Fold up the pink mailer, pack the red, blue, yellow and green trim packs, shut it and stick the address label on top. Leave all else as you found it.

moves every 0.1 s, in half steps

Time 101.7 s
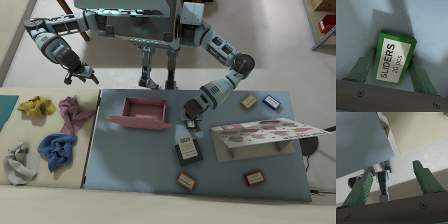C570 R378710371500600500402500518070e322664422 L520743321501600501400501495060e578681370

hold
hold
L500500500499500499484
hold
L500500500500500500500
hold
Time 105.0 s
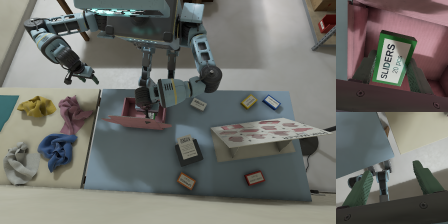C570 R378710371500600501402500518070e322664422 L464726327501600500400501509050e537672350

L498568490
L501568496
L501558499e504524501
L501540501e500514500
L499522501e500508500
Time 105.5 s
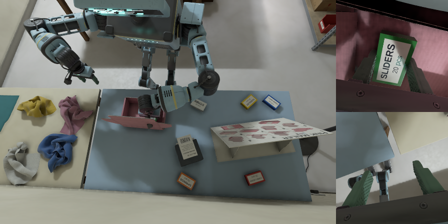C570 R378710371500600501402500518070e322664422 L464741326501600500400501509050e537680349

L499512501
L500502500500500500515
hold
hold
hold
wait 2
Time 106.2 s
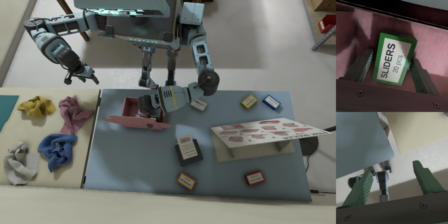C570 R378710371500600501402500518070e322664422 L464742326501600500400501509065e537681349

L501488499
L503472500
L500438506
L499406510500500500504
L505398515e509446505
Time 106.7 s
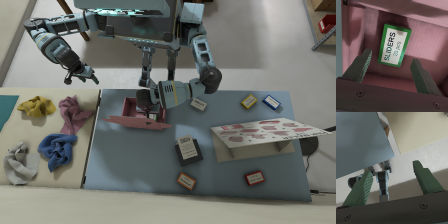C570 R378710371500600501402500518070e322664422 L464726328501600500400501509069e538675350

L518412519500502500500e522452509
L554448518500508500500e553474516
L590484518500514500500e583498525
L607502517501516501500e596510534
L610506517501516499500e599512543
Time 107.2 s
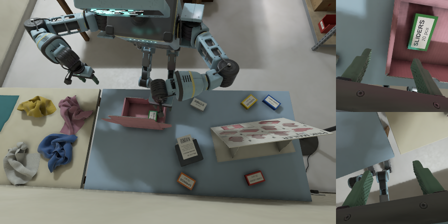C570 R379709371500600500402500518070e322664422 L485717333500600500402500519069e555669355

L610504517501516499500e597506551
L611504518501518499500
L612504517501518499500
L610508517501516499500
L607504517500516500500
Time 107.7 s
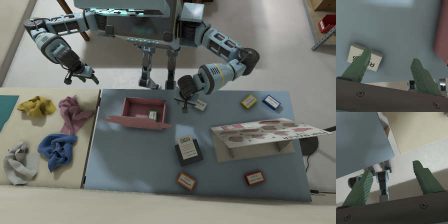C570 R378710371500600500402500518070e322664422 L515718338501600500406501535069e580673372

L607500517500516500504
L610502517501516499500
L610506517501516499500
L611508518500516500500
L611508518500516500500
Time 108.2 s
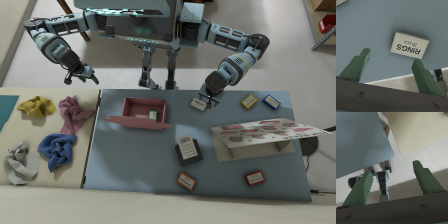C570 R378710371500600500402500518070e322664422 L545720343500600500413500549073e596677396

L608508518500516497500
L607508517500516497500
L608506516500518500500
L610506517500518500500e517510564
L608506518500516500500e512512560
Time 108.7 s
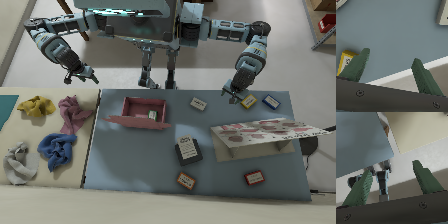C570 R378710371500600501402500518070e322664422 L575722348500600500422500563073e603679417

L608506521500516500500e509512555
L608506521499516499500
L608508521500516497504
L607508520501518499500
L598508517500516500497e502504521
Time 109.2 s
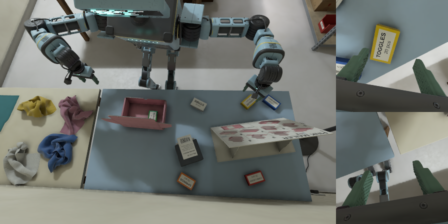C570 R378710371500600500402500518070e322664422 L605724353500600500433500574075e604680429

L561504510499510499500e500506511
hold
L500500500
hold
hold
hold
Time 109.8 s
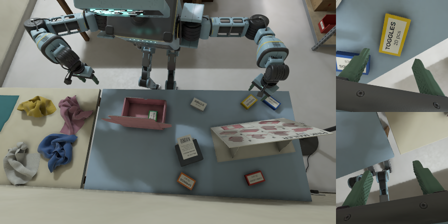C570 R378710371500600501402500518070e322664422 L610724354501600499435501576074e604681431

L490530490
L481560482
L485572484
L493568490
L497550494
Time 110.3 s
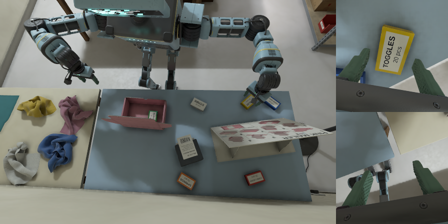C570 R378710371500600501402500518070e322664422 L607738351501600500435501576074e604680429

L499530499500500500486
L499514499
L500506500
hold
L500500500
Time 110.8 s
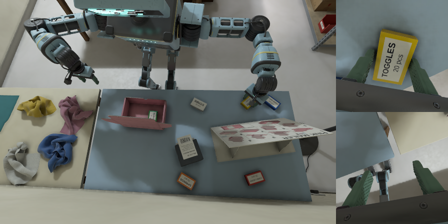C570 R378710371500600500402500518070e322664422 L607742351501600500435501576060e604680428

L500500500500500500484
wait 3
L500500500500500500491
hold
hold
L494458497
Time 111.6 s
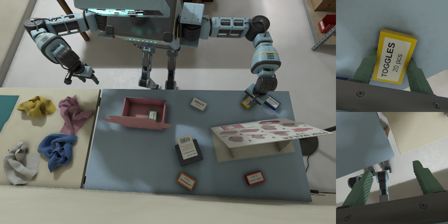C570 R378710371500600501402500518070e322664422 L607742351501600500435501576050e604680428

L481422496500498500500e503504500
L452430493500494500500
L422460485500490500500
L404480480500486500500
L397486479500486500500
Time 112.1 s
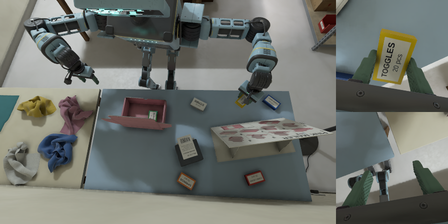C570 R378710371500600501402500518070e322664422 L591728348501600499430501571050e604680424

L393486480501486501500
L390486480501486501500
L392486482501486501500
L393484480499486501500
L393484480499486501500
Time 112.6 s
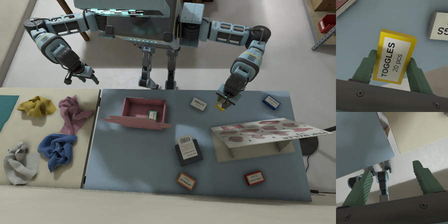C570 R378710371500600501402500518070e322664422 L562724342501600500421501561050e601678408

Re500502500 L392484482500486500500e471486422
L392486482501484501500e467484418
Re501494501 L392484482500484503500e460484419
L395486482500486500500e453486421
L396486480500486500500e444486419
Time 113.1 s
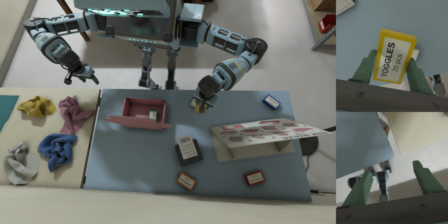C570 R378709371500600500402500518070e322663422 L532720337501600500413501549050e591675386

L396486480500486500500e439484422
L393484480499486501500e433482425
L392486482499486501500e426482429
L393490486500486500500e422486434
L392490487500486500500e417486440
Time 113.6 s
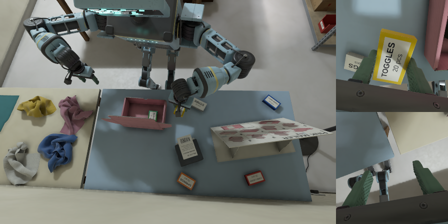C570 R378710371500600501402500518070e322663422 L503717332501600500407501537050e571670365

L391490489499486501500e413486447
L391492494499486501500e412488454
L391496500499486501500e406488460
L391498500499486501500e402492464
L388500500500486500500e403492473
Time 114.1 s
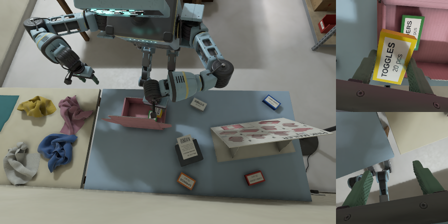C570 R378710371500600501402500518070e322663422 L472715331501600500403501523050e545667352

L388502503501486501500e397492479
L390504504499486501500
L390504504499486501500
L397502505499486501500
L436500504
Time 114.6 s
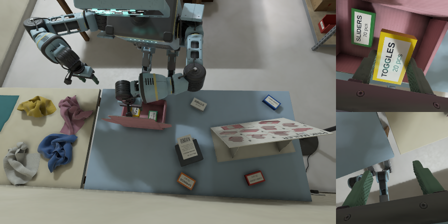C570 R378710371500600501402500518070e322663422 L442716332501600500400501510050e516666349

hold
L501500499
L503500500
L500504500
L501530493
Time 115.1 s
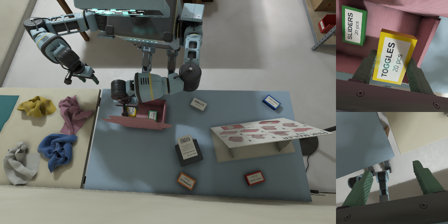C570 R378710371500600500402500518070e322663422 L440716332500600500400500509050e514666349

L504558484e498526496
L505570483e498530496
L502568486e503534497
L501572493e500538497
L500568497e494536497
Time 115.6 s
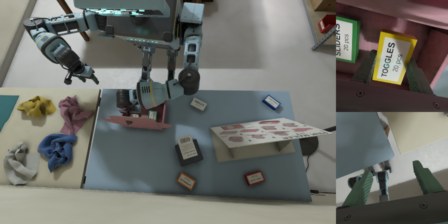C570 R378710371500600501402500518070e322663422 L440734328501600500400501509050e514675348

L500550500e496526499
L500530500e500514500
L500516500
L500508500500500500514
hold
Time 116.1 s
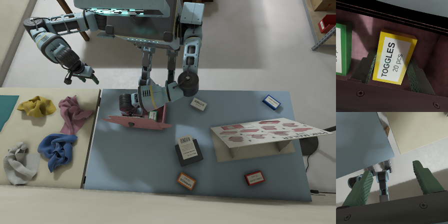C570 R378710371500600500402500518070e322663422 L440742328501600500400501509060e514679348

hold
hold
hold
hold
L499490499
L499472499
